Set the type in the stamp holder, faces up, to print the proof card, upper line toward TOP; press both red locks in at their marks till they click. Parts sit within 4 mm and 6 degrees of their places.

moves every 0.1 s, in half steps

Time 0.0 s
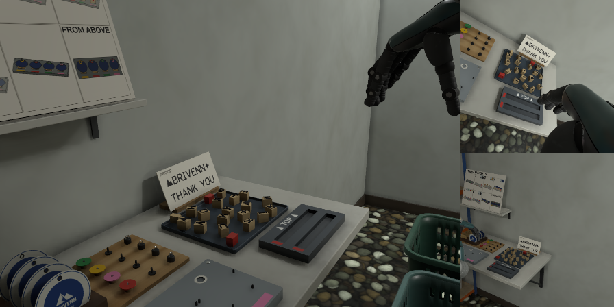C517 R564528382500600500436500577096t515488623i521606624m504606625r487607622l472604602e639534380

R499498496
B503498503
B511493511
B522485522
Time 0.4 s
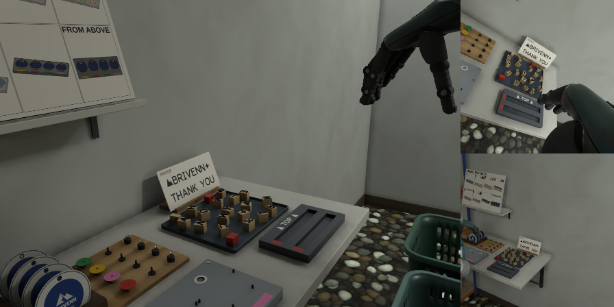C517 R561527384500600500434500576096t515488623i521606624m504606625r487607622l472604602e637534383

B533478532
B542473540
B548469547
B552467551
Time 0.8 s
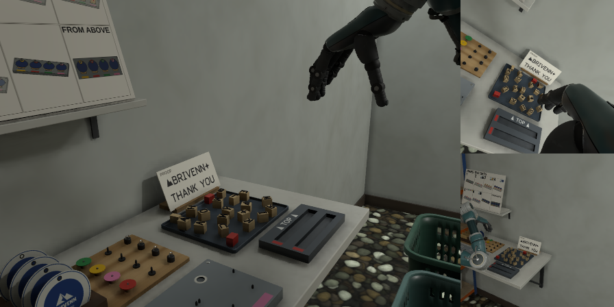C517 R543528403500600500426500567096t515488623i521606624m504606625r487607622l472604602e621534408

B553467552
B552468550
B548470547
B542474542
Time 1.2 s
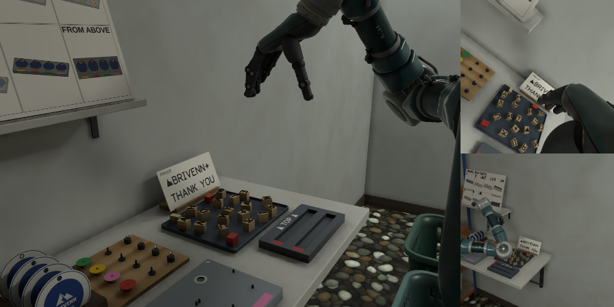C517 R518528421500600500416500555096t515488623i521606624m504606625r487607622l472604602e593534438

B533479534
B524484524
B513491513
R503498495
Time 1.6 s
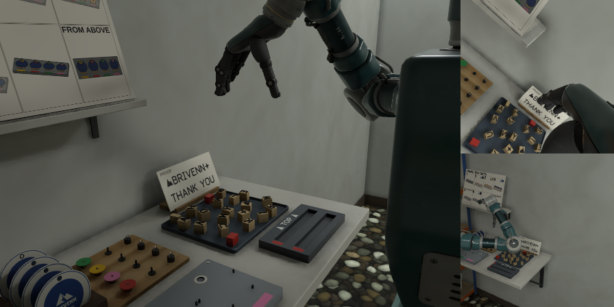C517 R507528427500600500413500550096t515488623i521606624m504606625r487607622l472604602e578533452

hold
hold
hold
hold
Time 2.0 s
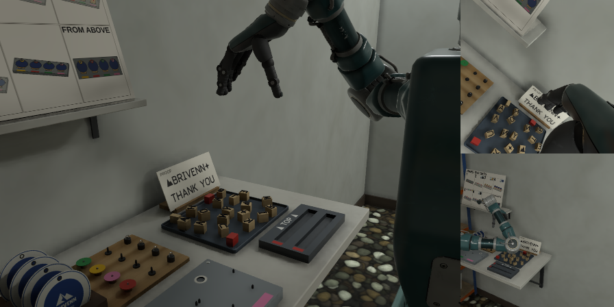C517 R508528426500600500413500550096t515488623i521606624m504606625r487607622l472604602e579534451

hold
hold
hold
hold
Ri498500500m500488501r500494501l500499500
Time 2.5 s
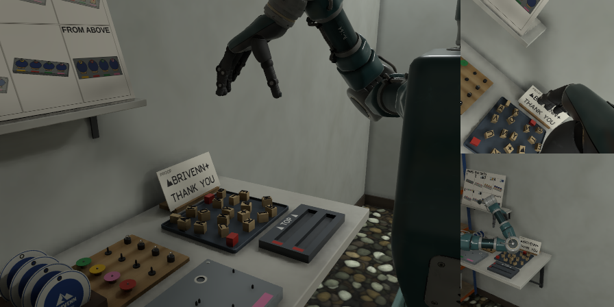C517 R508528427500600500413500550096t515488623i521606624m504606625r487607622l472604602e579534451

Ri496500500m500457488r500467498l502482507
Ri495500500m502442464r502439474l505451500
Rm502459455r502447453l507439474
Ri498500500m502483468r504473453l505459452
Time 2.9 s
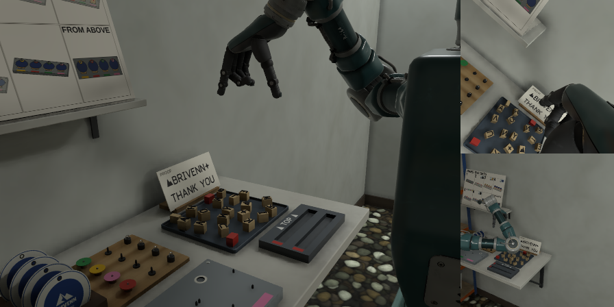C517 R508528427500600500413500550075t515488623i516605624m505552600r487553606l474565607e578534452

Rr502494475l503487463
Rm500498493r500499492l500500483
Rm500500495r500500495l500501495
R500496498m500500497
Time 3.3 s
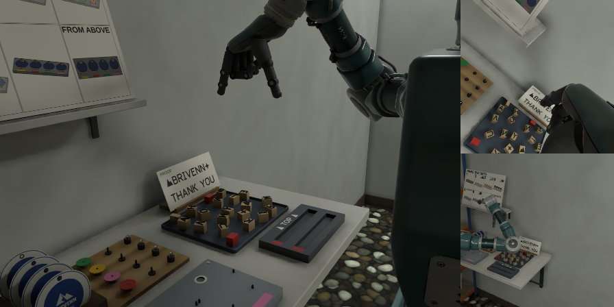C517 R508528427500600500413500550072t515488623i515606624m506543575r490540569l478539561e578534452

R500488498r500500498e506490499
R501476496r500500499e508476499
R501464494e510464500
R501454496e502458500
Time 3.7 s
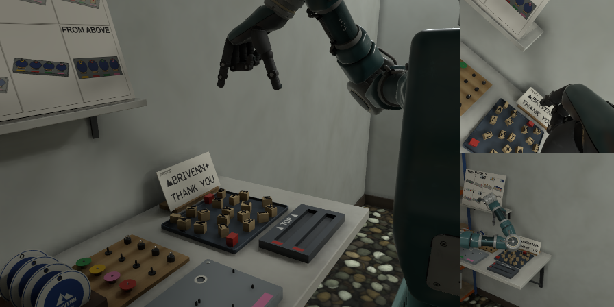C517 R508524427500600500413500550072t515488623i515606624m506544574r490540566l478539560e578529452

R500442498e496454501
R500444498e498452500
R501460496e506462499
R501464496e508464499
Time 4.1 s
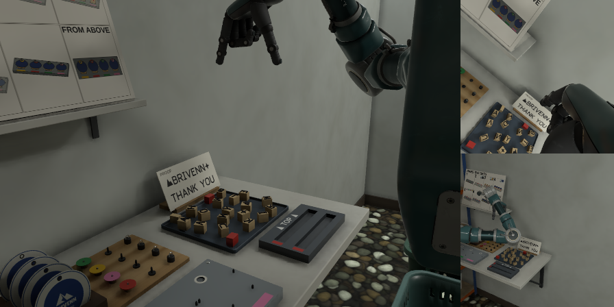C517 R508512427500600500413500550072t515488623i515606624m506544574r490540566l478539560e577519452

R501456496e506458499
R499452496e506454499
R499452496e508454501
R501456496e508458501
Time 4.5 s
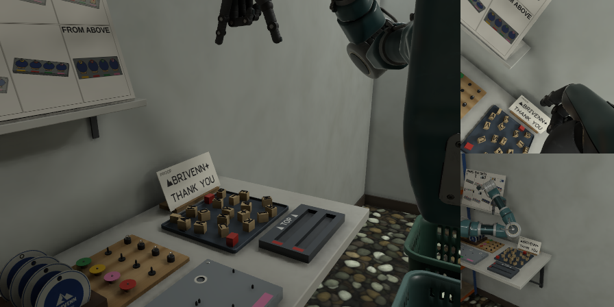C517 R507503427500600500413500550072t515488623i515606624m506544574r490540566l478539560e577509452

R502464498e506468499
R502464498e506466499
R499464496e508466499
R501464496e508464499
